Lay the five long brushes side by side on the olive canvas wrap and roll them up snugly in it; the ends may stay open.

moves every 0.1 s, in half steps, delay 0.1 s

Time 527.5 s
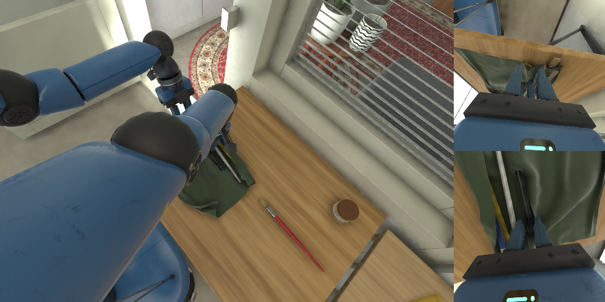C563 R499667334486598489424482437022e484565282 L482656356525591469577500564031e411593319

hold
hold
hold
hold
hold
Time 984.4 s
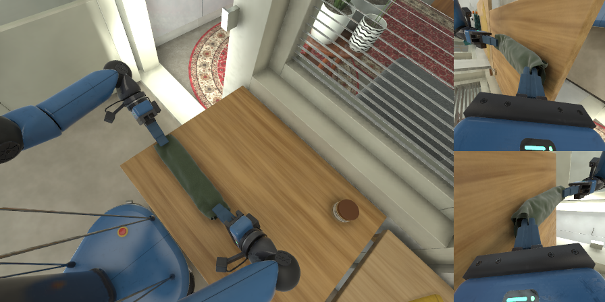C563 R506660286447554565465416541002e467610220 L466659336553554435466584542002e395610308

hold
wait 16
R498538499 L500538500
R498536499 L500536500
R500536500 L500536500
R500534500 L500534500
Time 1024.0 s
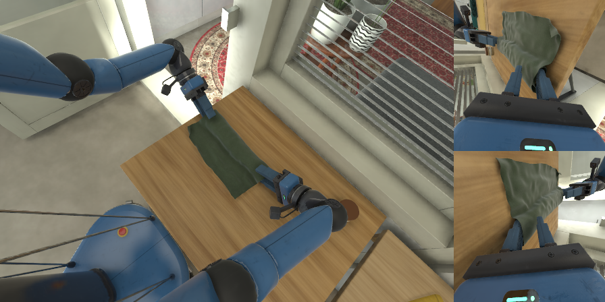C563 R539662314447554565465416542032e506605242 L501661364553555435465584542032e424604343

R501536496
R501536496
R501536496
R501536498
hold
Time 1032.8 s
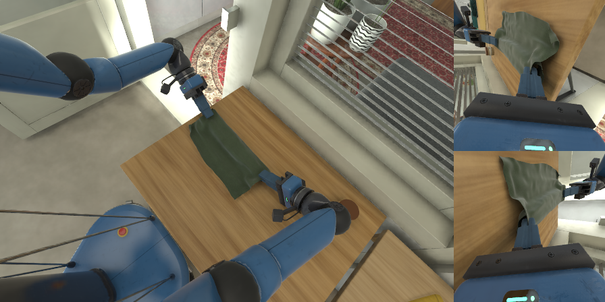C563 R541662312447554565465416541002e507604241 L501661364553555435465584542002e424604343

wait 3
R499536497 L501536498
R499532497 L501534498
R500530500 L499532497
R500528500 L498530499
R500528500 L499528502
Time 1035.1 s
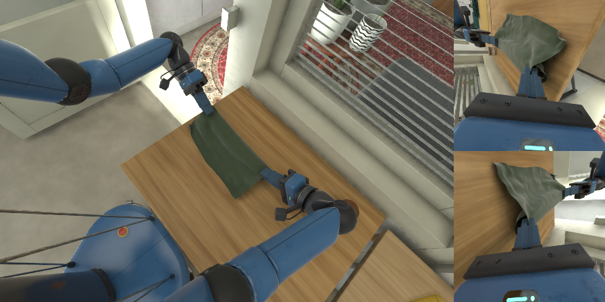C563 R541656312447554565465416542002e505606240 L501655364553555435465584542002e423606341

R498526499 L498526499
R500526500 L498524499
R500526500 L500524500
R498526499 L500526500
R498528499 L500528500
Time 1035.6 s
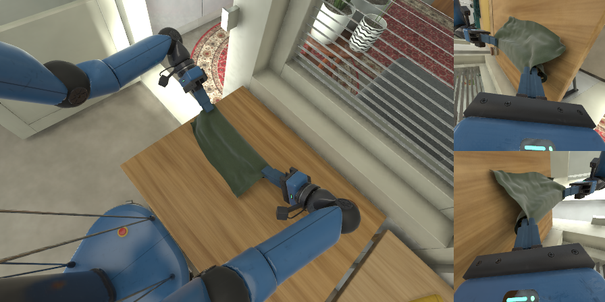C563 R541653312447554565465416542002e504607239 L501652364553555435465584542002e422607340

R500530500 L499528502
R500532500 L500530500
hold
R498538499
hold
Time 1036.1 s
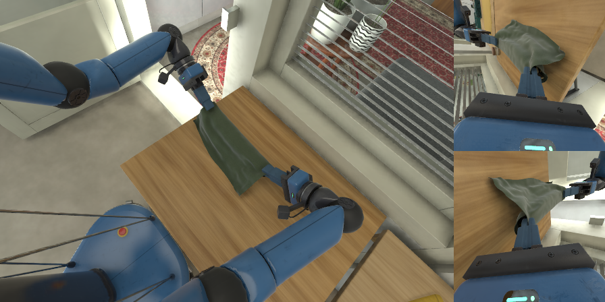C563 R541651312447554565465416542002e503607239 L501649364553555435465584542002e421607340

hold
hold
hold
hold
L500538500
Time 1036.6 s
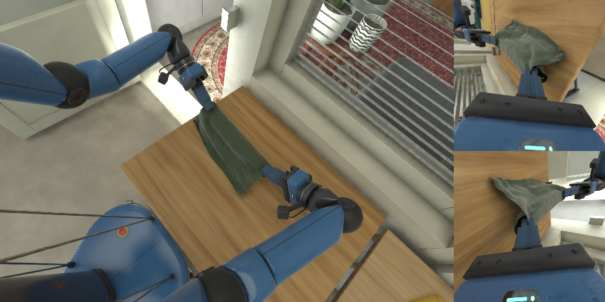C563 R541651312447554565465416542002e503608239 L501650364553555435465584542002e421607340

hold
hold
hold
hold
hold
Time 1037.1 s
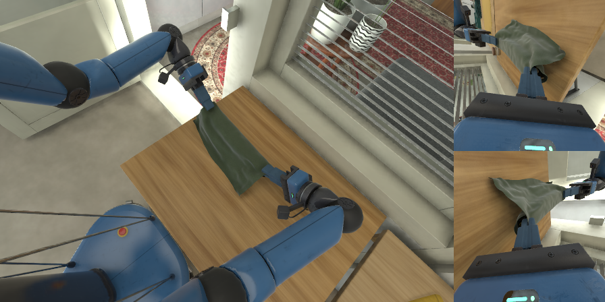C563 R541651312447554565465416542002e503608239 L501649364553555435465584542002e422607340

hold
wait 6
R500536500499502502500 L500538500499498502500
R503534499 L502534501497498503500
R503532499497504503500 L502532501497496503500
R502530501496504505500 L500532500496496505500
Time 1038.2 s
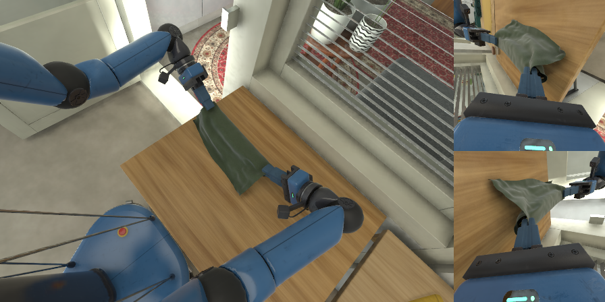C563 R541650312447554565466416542002e503608239 L501649364553555435463584541002e422607340

R501530503495504507500 L499530502495494507500
R501526503493506508500 L501528503493494508500
R501524503492508510500 L502526501492492510500
R504522501491510512500 L504522501492490510500
R506520502490512513500 L504520501489490511500
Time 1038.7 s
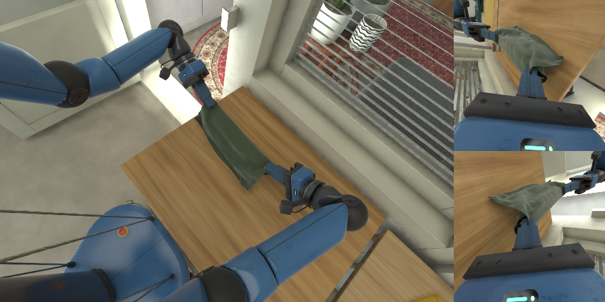C563 R541647313447554565475417549002e503607239 L501646365553555435455583534002e422607340

R506518502488512515500 L503518503488488515500
R505516504487512516500 L503518503487486516500
R507516505487514516500 L505516504487486516500
R507516505487514516500 L505516504487486516500
R507514505487514516500 L504514506487486516500
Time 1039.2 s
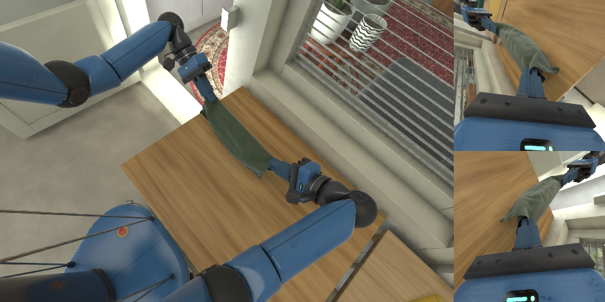C563 R543641314447554565493420560002e504607240 L502641365553555435441579519002e422606340

R505516504488512515500 L503516503486488514500
R505518504488512515500 L503516503488488515500
R506518502489512513500 L503518503489488513500
R504520501489510511500 L503520503491490512500
R502524501492508510500 L501524503492492510500
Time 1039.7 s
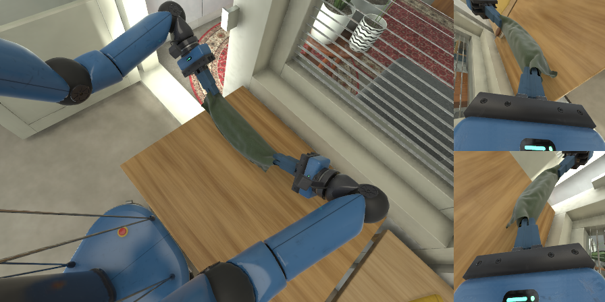C563 R545635316447554565511428569002e505606241 L504634366553555435429571502002e423605341

R502528501494508509500 L500528504493492508500
R504530501495506507500 L500530504493494506500
R504530501495504507500 L501530503495496507500
R502532501496504505500 L501532503498496506500
R501534498497504503500 L501534503499496504500
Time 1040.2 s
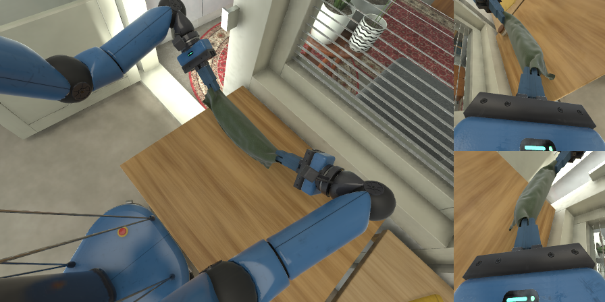C563 R545631316447554565521434572002e506605241 L504631367553554435424565493002e424605342

R501536498
hold
hold
hold
hold
hold
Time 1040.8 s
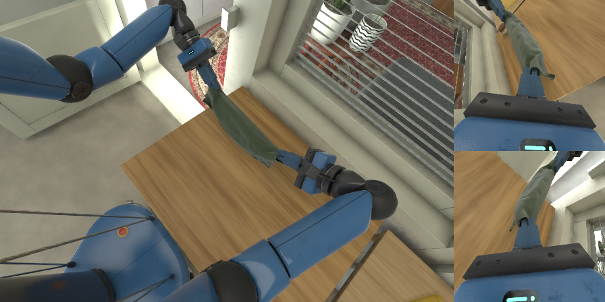C563 R545631316447554565523435572002e506605241 L505631367553555435423564491002e424605342

hold
R500542500 L500542500
R500544500 L500544500
R500544500 L500544500
R500544500 L500544500
R497546501 L501546498
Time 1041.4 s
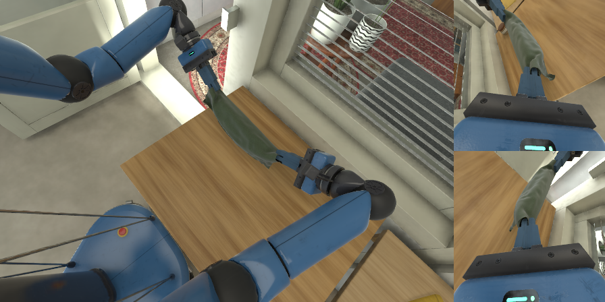C563 R545632317447554565523435572002e506605241 L505632367553555435423564491002e424604342

R497548501 L499548497
R498548499 L498548499
R499548497 L498548499
R499550497 L498550499
R499554497 L498554499
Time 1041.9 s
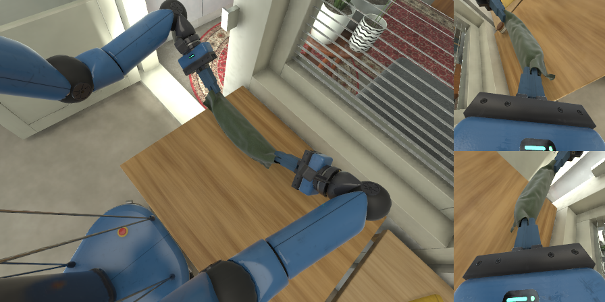C563 R545634317447554565523435572002e506605241 L505634367553555435423564492002e424605342

R497554497 L496554499
R495556496 L494554498
R494556493 L493556495
R490556492 L491558494
R488556491 L488558491
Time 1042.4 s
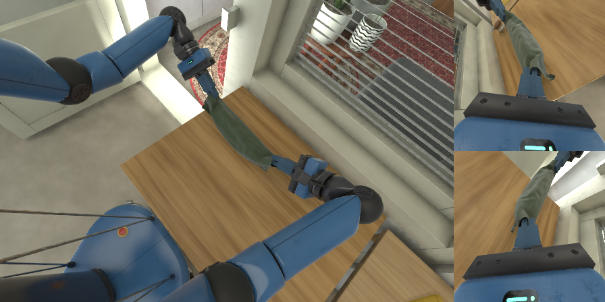C563 R544639316447554565523435572002e505606241 L504639366553555435423564492002e423605341

R487556489 L487556490
R487556489 L487556489
R485556488 L486554486
R482554486 L482554485
R482554485 L482554485
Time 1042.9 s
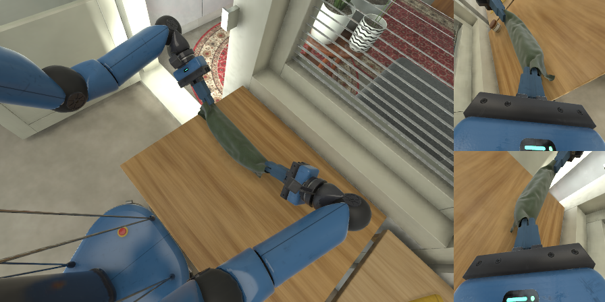C563 R540643313447554566523435572002e501608238 L500643363553555435423564491002e420608338

R481554484 L481552484
R481552484 L481550484
R481550484 L482550485
R482550485 L482550485
R482550485 L482550485
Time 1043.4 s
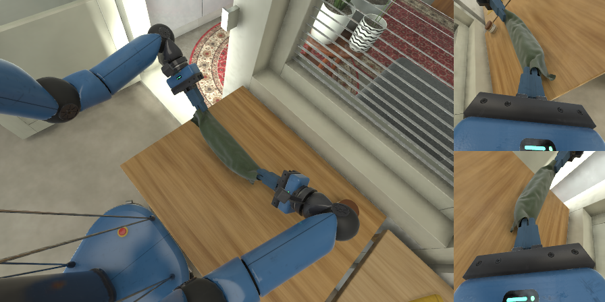C563 R535647308447554566523435572002e496612235 L495647359553555435423564491002e416612333

R482548485 L484550487
R484548485 L484550487
R485548488 L484548487
R485548488 L483546489
R487546489 L485546490
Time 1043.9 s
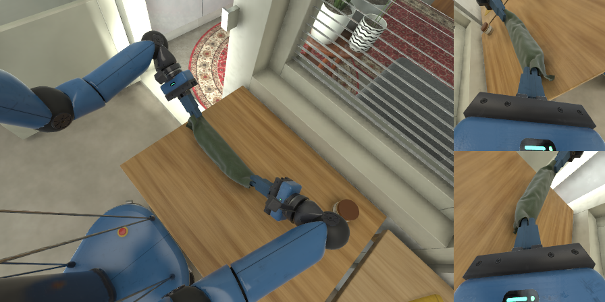C563 R530650305447554565523435572002e491615232 L491650355553555435423564491002e412614329

R489544489 L488544493
R488544491 L490544494
R490544492 L490544492
R492544493 L490544492
R494542493 L492542493
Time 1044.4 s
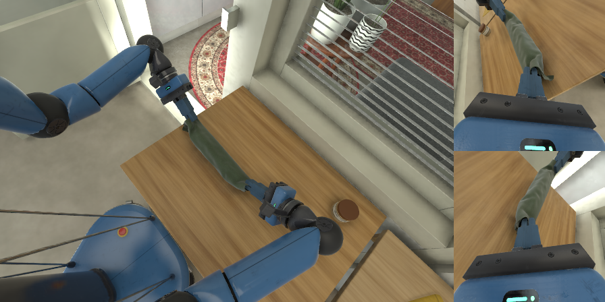C563 R528651302447554566523435572002e487616230 L487651353553555435423564491002e410616326

R493542495 L494542493
R495542496 L495542496
R495540496 L495542496
R497540497 L495540496
R497540497
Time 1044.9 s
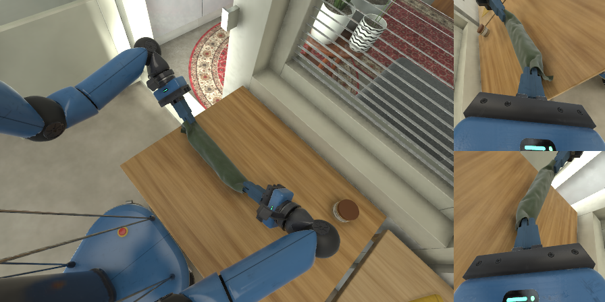C563 R526652301447554565523435572002e486617229 L486652351553555435423564491002e408617324

L498538499
hold
R500540500 L498540499
hold
hold
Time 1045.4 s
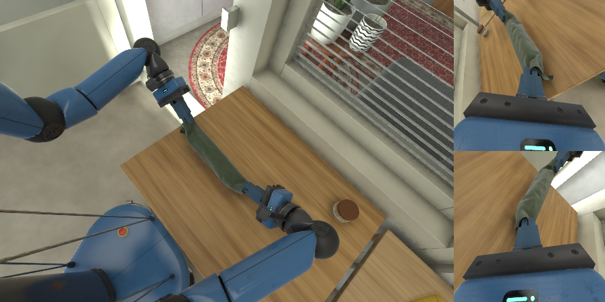C563 R526652301447554565523435572002e485617229 L486652351553555435423564491002e408617324

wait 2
R499540497 L498540499
R497540497
R495540496 L497542497
R495542496 L495542496
R495542496 L493542495
R496542494 L493542495
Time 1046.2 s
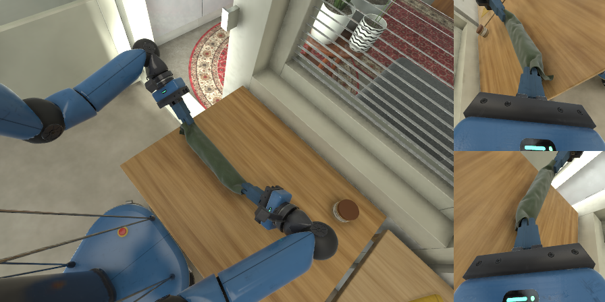C563 R525652300447554565523435572002e485617229 L485652351553555435423564491002e407617323

R494544493 L491544494
R490544492 L491544494
R488542491 L490544494
R489542489 L486544492
R487544489 L485544490
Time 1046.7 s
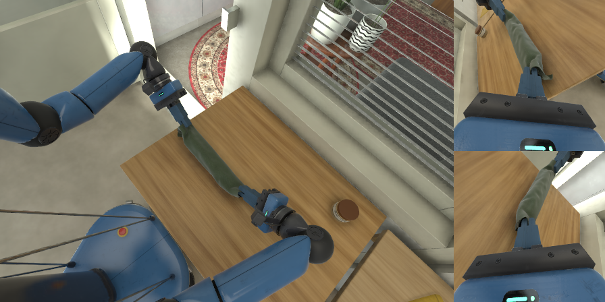C563 R523653298447554565523435572002e482618227 L483654349553555435423564492002e406618321

R487544489 L487544490
R489544489 L487544490
R489544489 L487544489
R487544489 L487542489
R487542489 L487542490
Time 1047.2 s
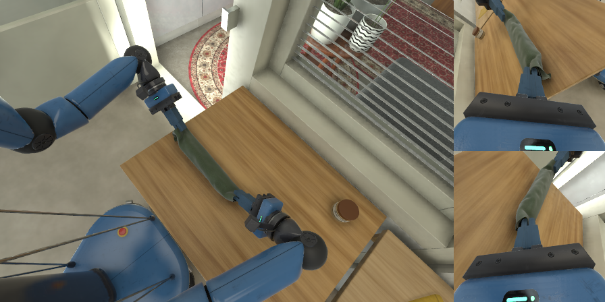C563 R520655296447554565523435572002e479619225 L479655346553555435423564491002e403619318

R489542489 L487542490
R490542492 L490542492
R492540493 L494542493
R494540493 L493540495
R493540495 L493540495
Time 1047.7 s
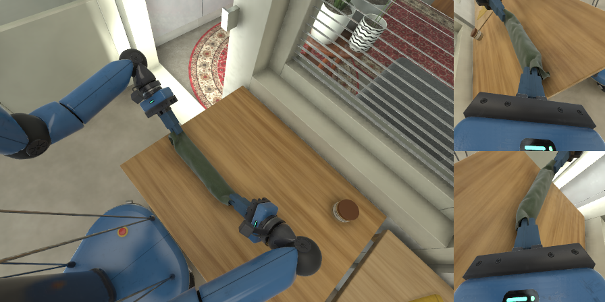C563 R517655293447554566523435572002e475620224 L476656344553555435423564491002e401620315

R495540496 L495542496
R497540497
R497540497 L496540499
hold
hold
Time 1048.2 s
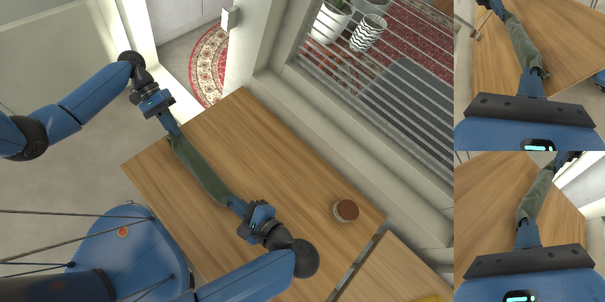C563 R515656292447554565523435572002e474620223 L475656343553555435423564491002e400620314

hold
hold
R498540499 L500540500
L498540499
R497542497 L496542499
R498542495 L497542497
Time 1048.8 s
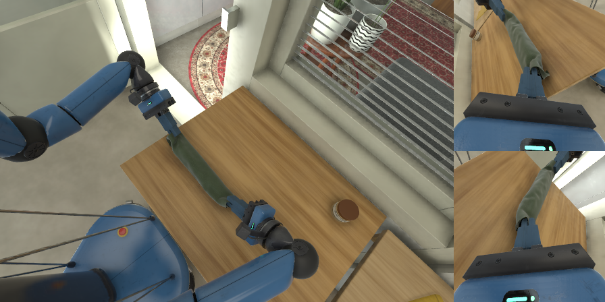C563 R515656292447554565523435572002e474621223 L475656343553555435423564491002e400620314

R496542494 L495542496
R493542495 L493542495
R491544494 L490544494
R490544494 L490542492
R490542492 L490540492
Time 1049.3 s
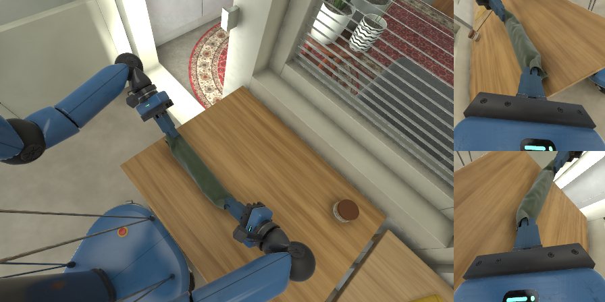C563 R513657291447554565523435572002e472621222 L473657341553555435423564491002e399621312

R490540492 L490540494
R490540492 L490540494
R492542493 L492542493
R494540493 L493542495
R495540496 L493540497
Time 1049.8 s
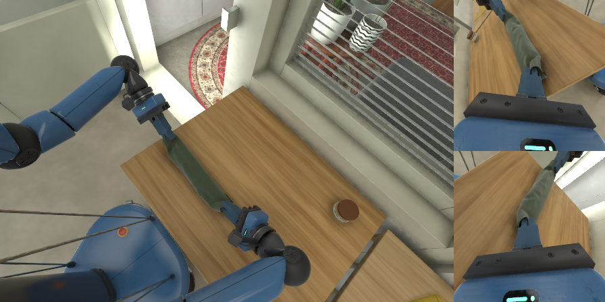C563 R511657289447554565523435572002e469621221 L471658339553555435423564491002e397621310

R497540497 L494540498
R497538497
L498540499
hold
R500540500
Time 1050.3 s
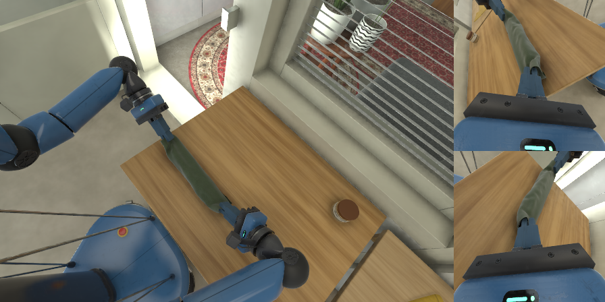C563 R510657288447554565523435572002e468621220 L470658339553555435423564491002e396621309

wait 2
R500540500501498498500 L500540500501502498500
R502540501504496495500 L502540501504504495500
R502540501506494491500 L502540501507506492500
R502540501506492490500 L501540503508508490500
R504542501509490488500 L501540503509510488500
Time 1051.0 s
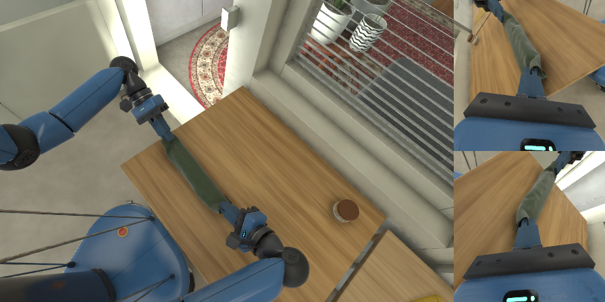C563 R510657288447554565519432571002e468621220 L470658339553555435425567496002e397621309

R506542502511490487500 L501540503511510487500
R505542504515488484500 L504540501512512485500
R505542504515484482500 L504540501514516482500
R506542502516482481500 L503540503516518481500
R506544502517482479500 L503542503517516479500
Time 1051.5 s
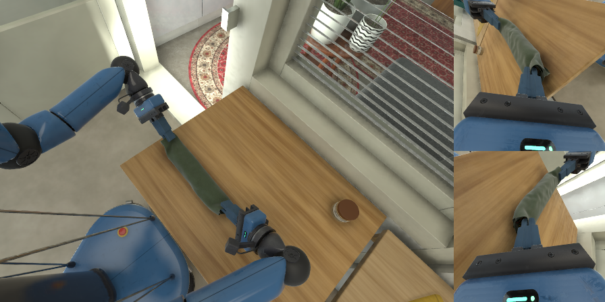C563 R511658289447554566501423564002e470621221 L471658340553555435436576512002e397621310

R503544503517484479500 L503542503517516479500
R503542503514484480500 L503542503516516481500
R503542503513486484500 L505542504515514484500
R503542503512488485500 L505542504512512485500
R504542501511490487500 L503540503511510487500
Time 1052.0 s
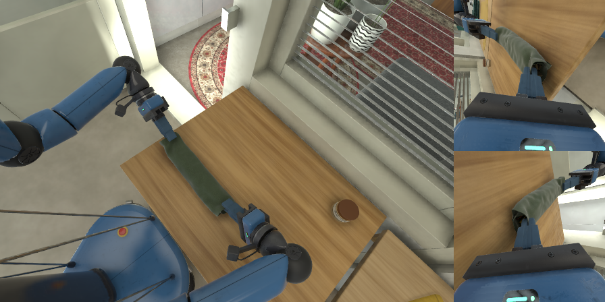C563 R513659290447554565477417551002e471621222 L472659341553555435454583532002e398621311

R502542501508492490500 L501540503508508490500
R502540501506494491500 L500540500507508492500
R502538501505494493500 L499540502505506493500
hold
R500540500
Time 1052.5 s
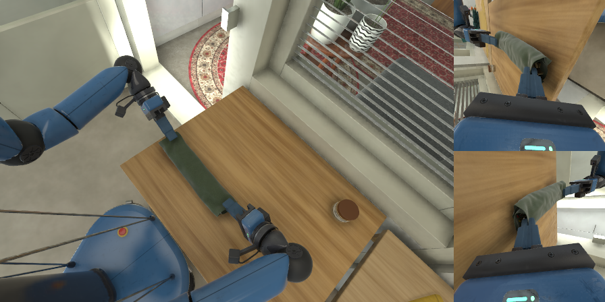C563 R513660290447554565466416542002e472621222 L473659341553555435465584542002e398621312

hold
hold
hold
hold
hold
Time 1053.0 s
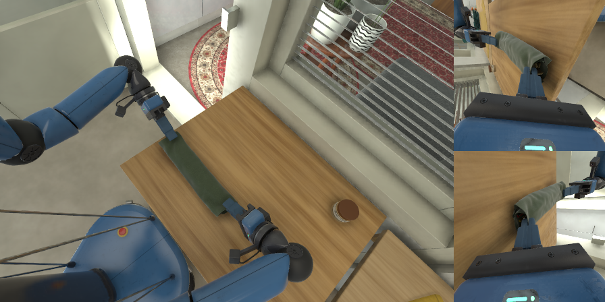C563 R513660290447554565466416542002e472621222 L473659341553555435465584542002e398621312

hold
hold
hold
R498540499 L499540497
R497540497499502502500 L497540497499498502500
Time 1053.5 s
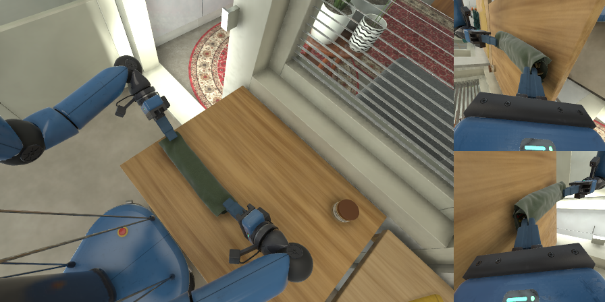C563 R513660290447554565466416542002e472621222 L473659341553555435465584542002e398621312

R495540496 L497540497499498504500
R495538496497502503500 L495540496499498504500
R495538496497504503500 L493540495497498503500
R493540495496504505500 L493540495496496505500
R492540493496504505500 L492540493496496505500
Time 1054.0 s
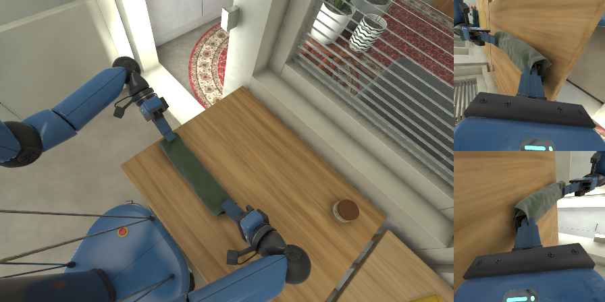C563 R512660289447554565469416545002e471621221 L471659340553555435461583539002e398621311

R492540493495504507500 L491540490496494505500
R490540492495506507500 L488540491493494506500
R488540491495506507500 L488540491493494508500
R487540490493506508500 L489540489493494508500
R487540490492506510500 L489540489493494508500
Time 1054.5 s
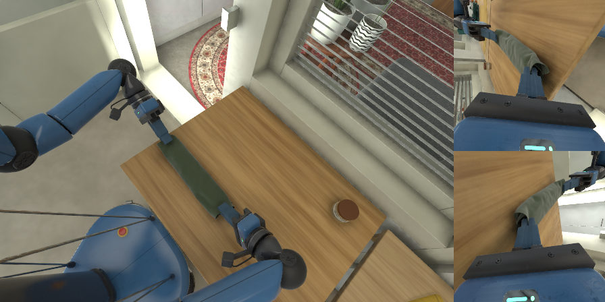C563 R509660287447554565477417550002e468621220 L469659338553555435454583532002e396621308

R487540490494508509500 L487540489494494509500
R488540491494508509500 L487540489494492509500
R488540491493506508500 L487540489493492508500
R488540491493506508500 L489540489493494508500
R490540492494506509500 L490540492493494508500
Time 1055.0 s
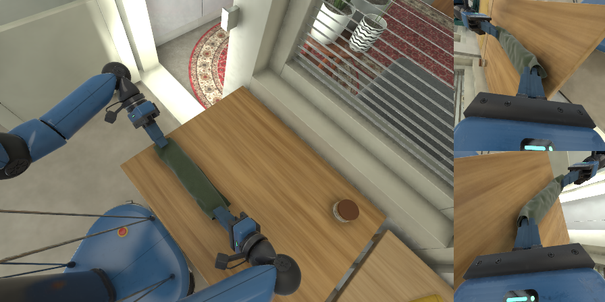C563 R506660284447554565487419557002e464622219 L465660335553555435446581524002e393622304

R492540493495506507500 L490540492495494507500
R492540493496504505500 L492540493496496505500
R492540493496504505500 L494540493496496505500
R493540495496504505500 L493540495496496505500
R495540496497502503500 L494540498497498503500
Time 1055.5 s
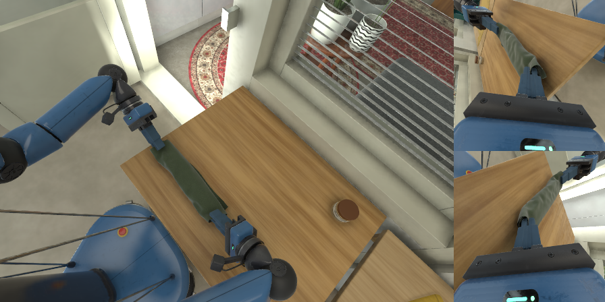C563 R504660283447554565494421561002e461622218 L463660333553555435440578517002e392622302

R497540497497502503500 L496540499497498503500
L497540497
R498538499499502502500
hold
hold
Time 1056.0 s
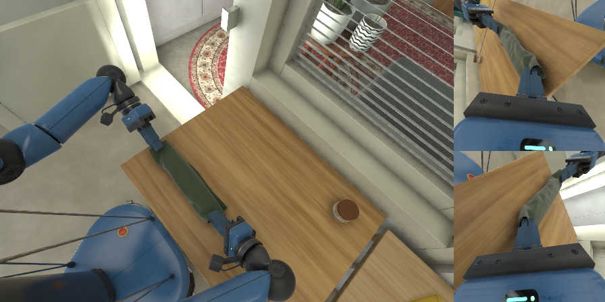C563 R503660282447554565497422562002e461622217 L462660332553555435439577515002e391622301

hold
hold
hold
hold
hold
hold
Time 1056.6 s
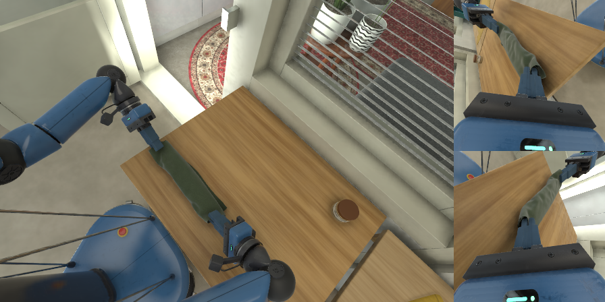C563 R503660282447554565497422562002e460622217 L462660332553555435439577515002e391622301

hold
hold
hold
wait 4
R498538499497500501500 L499538502499498502500
R498536499497502503500 L499536502497498503500
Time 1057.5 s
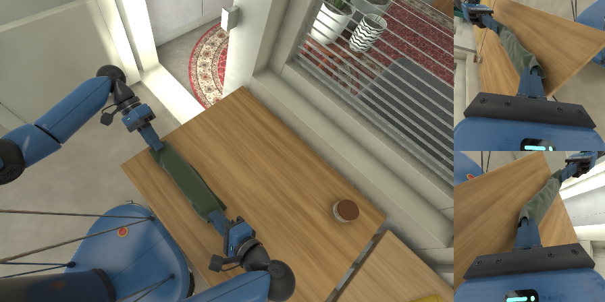C563 R503660282447554565497422562002e460622217 L462660332553555435439577515002e391622301

R500534500499504504500 L500534500496498505500
R500532500499504504500 L502532501497496503500
R500532500497502503500 L504532501499496504500
R500532500497502503500 L504532501499496504500
R502530501497504503500 L501532503497498503500
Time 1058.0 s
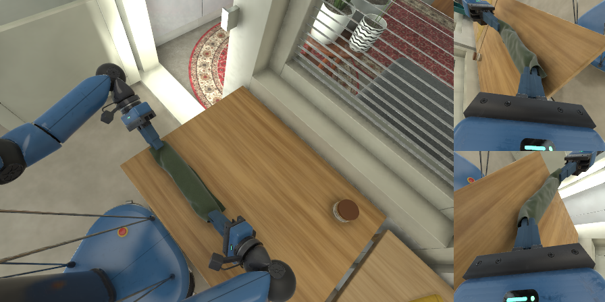C563 R503659282447554565501423564002e460622217 L463658333553555435436576512002e391622301

R502530501497504503500 L499530502497498503500
R500530500499502504500 L501530503497498503500
R500528500499502504500 L501530503497496503500
R502528501497504503500 L501528503497496503500
R502528501496504505500 L502526501497498503500
